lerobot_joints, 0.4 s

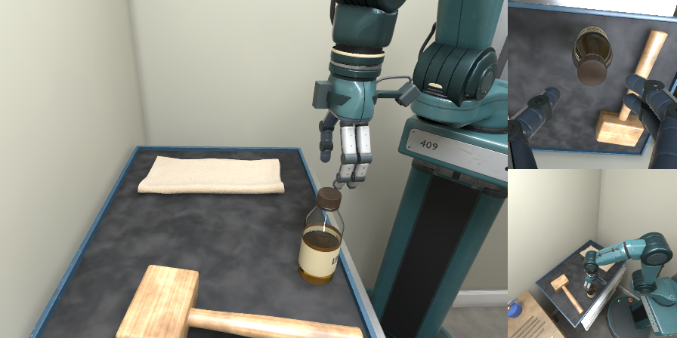R joints 14 -3 6 118 0 56 -64, 458 -89 1096, 0 -1 -100, 61 79 0, 55, tips 0 -35 122, 10 34 123, -10 34 123. Torso joints 773. Camera 838 87 1316, -66 -56 -50, -66 75 4
{"j1.pos": 14.3, "j2.pos": -2.7, "j3.pos": 5.8, "j4.pos": 117.7, "j5.pos": -0.4, "j6.pos": 56.1, "j7.pos": -63.9, "grip.pos": 52, "thumb_x.pos": 0.0, "thumb_y.pos": -35.2, "thumb_z.pos": 122.3, "index_x.pos": 9.7, "index_y.pos": 34.1, "index_z.pos": 123.4, "middle_x.pos": -9.7, "middle_y.pos": 34.2, "middle_z.pos": 123.3, "t1.pos": 772.6}

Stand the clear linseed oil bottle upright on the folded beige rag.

{"j1.pos": 14.5, "j2.pos": -2.7, "j3.pos": 9.1, "j4.pos": 121.7, "j5.pos": -0.4, "j6.pos": 48.9, "j7.pos": -64.0, "grip.pos": 45, "thumb_x.pos": 0.0, "thumb_y.pos": -29.9, "thumb_z.pos": 121.8, "index_x.pos": 9.7, "index_y.pos": 29.9, "index_z.pos": 122.9, "middle_x.pos": -9.7, "middle_y.pos": 29.7, "middle_z.pos": 122.8, "t1.pos": 772.6}
